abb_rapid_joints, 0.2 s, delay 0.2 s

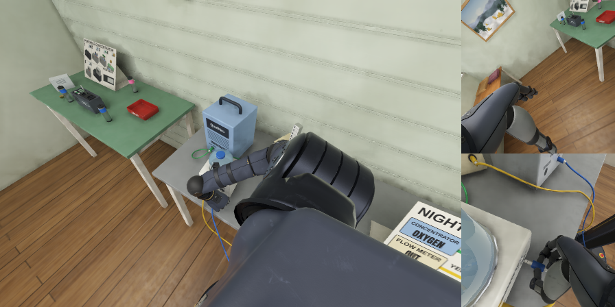R joints 16 46 -56 91 -142 88 44, 347 -370 33, 39 -30 -87, -92 -11 -37, 2, tips 18 34 106, 19 58 108, 6 45 63, -10 43 56, -22 41 51. L joints 71 52 -36 134 69 -114 62, 430 218 539, 0 0 -100, -100 0 0, 96, tips 15 12 123, 21 -106 124, 4 -106 125, -13 -107 122, -28 -104 102. Torso joints 904. Base. Head -58 50. Camera 91 -65 812, 34 -55 -77, -85 -53 0
T_ROB_R: MoveAbsJ [16.2,46.4,-56.1,91.0,-141.8,88.4,44.4], vmax, fine, tool0;
T_ROB_R: g_MoveTo 2.2;
T_ROB_R: Set_thumb [17.9,34.3,105.7];
T_ROB_R: Set_index [18.6,57.8,107.6];
T_ROB_R: Set_middle [6.4,45.3,62.8];
T_ROB_R: Set_ring [-10.5,43.2,55.7];
T_ROB_R: Set_little [-21.9,41.4,50.9];
T_ROB_L: MoveAbsJ [70.6,52.0,-36.2,134.3,69.1,-113.6,62.1], vmax, fine, tool0;
T_ROB_L: g_MoveTo 96.0;
T_ROB_L: Set_thumb [15.1,12.0,123.1];
T_ROB_L: Set_index [21.1,-105.7,124.2];
T_ROB_L: Set_middle [4.0,-106.2,125.3];
T_ROB_L: Set_ring [-12.5,-106.9,121.6];
T_ROB_L: Set_little [-28.1,-104.4,102.2];
Set_torso [904.4];
Set_base [0.0,0.0,0.0];
Set_head [-57.9,49.9];

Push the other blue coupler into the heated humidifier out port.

T_ROB_R: MoveAbsJ [16.2,46.6,-56.0,90.7,-141.7,88.1,44.0], vmax, fine, tool0;
T_ROB_R: g_MoveTo 0.0;
T_ROB_R: Set_thumb [19.4,44.6,100.5];
T_ROB_R: Set_index [20.3,47.2,101.5];
T_ROB_R: Set_middle [6.4,44.5,63.5];
T_ROB_R: Set_ring [-10.7,43.6,55.4];
T_ROB_R: Set_little [-21.1,40.6,51.5];
Set_head [-57.8,49.9];
